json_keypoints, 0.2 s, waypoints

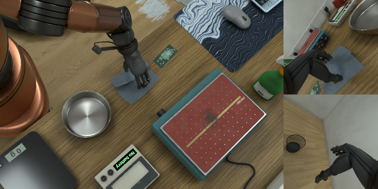R 536 16 993, 0 0 -100, 100 0 0, 81, tips 13 -10 103, 18 89 104, 3 90 105, -11 90 102. L 121 649 774, 3 -1 -100, -75 -66 -1, 60, tips 13 -4 104, 18 -76 106, 3 -78 106, -10 -78 102. Camera 558 632 1775, -35 4 -93, -4 100 6
{"right": {"points": [536.5, 15.9, 1112.9, 486.1, 15.8, 993.0, 586.7, 15.9, 992.9], "thumb": [12.5, -10.3, 103.3], "index": [17.8, 89.0, 104.3], "middle": [3.3, 89.6, 105.3], "ring": [-10.6, 89.9, 102.2]}, "left": {"points": [117.3, 650.4, 894.3, 90.6, 622.7, 773.8, 150.4, 675.6, 774.9], "thumb": [12.6, -4.5, 104.5], "index": [17.6, -76.2, 105.7], "middle": [3.4, -77.6, 105.6], "ring": [-10.3, -77.8, 102.3]}}

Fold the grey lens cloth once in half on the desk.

{"right": {"points": [536.5, 15.9, 1112.9, 486.2, 15.8, 992.9, 586.8, 15.9, 992.8]}, "left": {"points": [113.2, 651.2, 893.9, 91.9, 628.6, 773.2, 142.1, 673.0, 774.6], "thumb": [12.6, -9.6, 104.5], "index": [17.6, -67.4, 105.3], "middle": [3.3, -66.8, 105.1], "ring": [-10.3, -67.5, 102.4]}}
